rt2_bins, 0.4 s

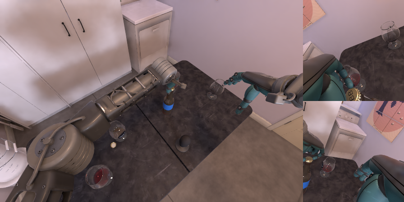R 405 -366 373, 14 8 -99, 96 -25 11, 96, tips 15 -12 123, 21 106 124, 4 106 125, -13 107 122. L 601 -231 232, 1 0 -100, -72 70 -1, 16, tips 15 -24 108, 17 -65 109, 6 -45 62, -10 -43 55. Base. Camera 229 -19 724, 55 -15 -82, -27 -96 0

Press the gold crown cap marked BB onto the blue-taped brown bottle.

0 128 128 128 128 128 128 0 128 128 128 128 128 128 128 128 128 128 128 128 128 128 128 128 128 128 253 128 128 128 128 128 128 128 128 128 128 128 128 128 128 128
